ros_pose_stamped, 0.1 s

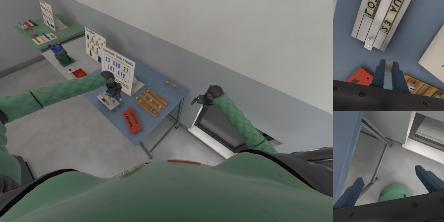R 583 -309 107, 28 8 -96, -18 -97 -14, 110. L 727 319 88, 0 0 -100, 85 -53 0, 15. Base. Camera 130 -6 798, 52 -5 -85, -10 -99 0
right_pose: {position: {x: 0.5833, y: -0.3095, z: 0.1072}, orientation: {x: -0.984, y: 0.097, z: -0.135, w: 0.055}}
right_gripper: {position: 0.1100}
left_pose: {position: {x: 0.7273, y: 0.3185, z: 0.0885}, orientation: {x: 0.875, y: 0.485, z: -0.002, w: 0.001}}
left_gripper: {position: 0.0152}
base: {forward: 0.0000, left: 0.0000, turn_left: 0.000}

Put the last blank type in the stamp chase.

right_pose: {position: {x: 0.5834, y: -0.3093, z: 0.1071}, orientation: {x: -0.984, y: 0.098, z: -0.135, w: 0.055}}
left_pose: {position: {x: 0.7400, y: 0.3812, z: 0.0884}, orientation: {x: 0.902, y: 0.432, z: 0.000, w: -0.001}}
left_gripper: {position: 0.0093}
base: {forward: 0.0000, left: 0.0001, turn_left: 0.000}
